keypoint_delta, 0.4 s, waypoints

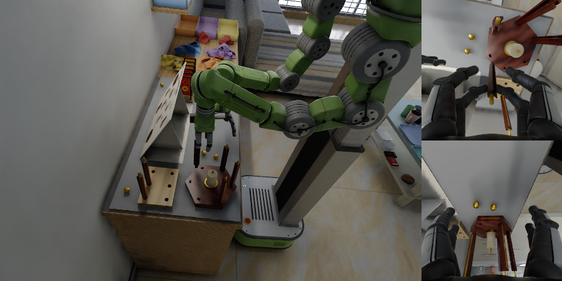R 90 719 720, -3 90 -43, 100 0 -7, 126, tips 19 -74 147, 18 74 147, -18 74 147, -18 -74 147. L 21 629 565, 0 100 0, 8 0 -100, 47, tips 18 31 147, 18 -31 146, -18 -13 142, -18 13 142. Base. Camera 1645, 6 74 67, 100 -8 0

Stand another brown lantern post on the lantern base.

R500500500501500500501500500i500500500m500500500r500499500 L523507512518500509483500492t500500500i500500500m500515493r500485493 B500500500
